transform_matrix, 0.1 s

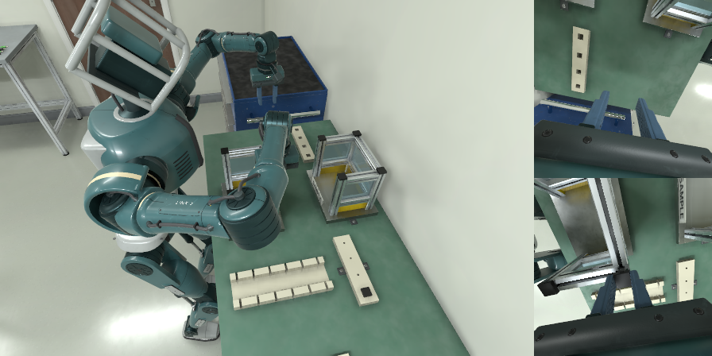R 375 -48 223, 0 0 -100, 99 17 0, 24. L 360 331 262, 1 3 -100, -98 -18 -1, 43. Base. Camera 336 -628 857, 2 69 -73, 100 -2 0
right matrix: -0.170 0.985 -0.003 0.375 0.985 0.170 0.001 -0.048 0.002 -0.003 -1.000 0.223; gripper: 0.024
left matrix: 0.177 -0.984 0.009 0.360 -0.984 -0.177 0.026 0.331 -0.024 -0.014 -1.000 0.262; gripper: 0.043
base: 0.000 0.000 0.000

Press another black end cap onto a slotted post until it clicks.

right matrix: -0.171 0.985 -0.003 0.375 0.985 0.171 0.001 -0.045 0.002 -0.003 -1.000 0.219; gripper: 0.000
